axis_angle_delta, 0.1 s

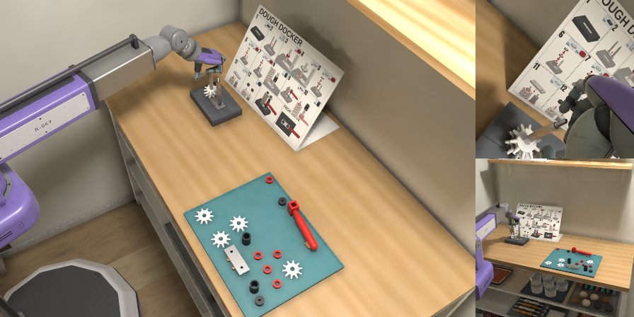R 820 -29 126, 2 -4 -100, 97 -26 3, 25, tips 16 17 106, 16 79 105, 7 37 87, -9 31 78, -18 33 70. Base. Camera 29 -940 1172, 45 44 -78, 70 -71 0

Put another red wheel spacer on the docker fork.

position: 0.0 0.0 0.8; gripper: 2.3; thumb: 0.0 0.3 -0.1; index: 0.0 -0.3 0.1; middle: -0.1 -0.1 0.0; ring: 0.0 0.0 0.0; little: 0.0 0.0 0.0
